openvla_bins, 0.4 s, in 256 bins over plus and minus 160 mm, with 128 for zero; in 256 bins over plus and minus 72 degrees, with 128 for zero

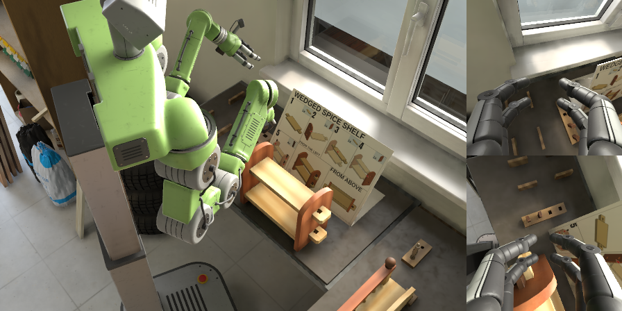R 81 -93 1647, -1 33 94, 92 -37 14, 19, tips 18 -19 146, 18 16 146, -18 16 146, -18 -18 146. L 62 -352 1765, 69 34 65, 36 62 -70, 44, tips 18 30 147, 18 -30 147, -18 -30 147, -18 30 146. Base. Camera 2201, -3 -67 -74

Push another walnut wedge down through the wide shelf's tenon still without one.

98 151 200 97 120 105 46 128 128 129 128 130 128 128 130 128 128 127 129 128 128 128 128 128 128 90 128 128 128 128 128 128 128 128 128 128 128 128 128 128 128
